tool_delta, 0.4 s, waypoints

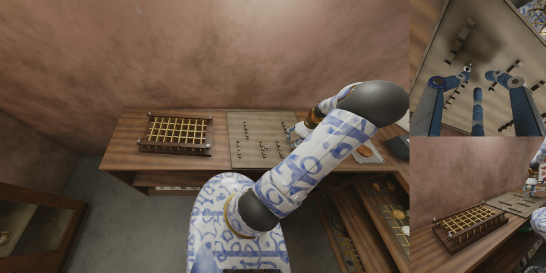R 481 672 402, -1 100 0, -99 -1 -10, 33, tips 0 -24 147, 21 12 147, -21 12 147. Base. Head 0 57. Camera 728, 0 84 54, 100 0 0

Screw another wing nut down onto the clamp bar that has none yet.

R500476503501500502501i500499500m500500500 E500500
